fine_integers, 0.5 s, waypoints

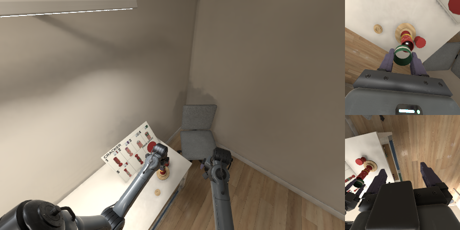R 541 21 320, 0 0 -100, 0 -100 0, 94. L 430 299 208, 0 0 -100, 91 42 0, 44. Base. Camera 224 50 1027, 55 44 -71, 62 -78 0
54106,2101,31959,-31412,3,-11,9400,42972,29884,20771,16890,26469,-75,4395,0,0,0

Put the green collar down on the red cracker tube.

54091,2090,31950,-31413,9,28,9400,43487,31422,19868,17005,26371,-16,4004,-36,-1,1
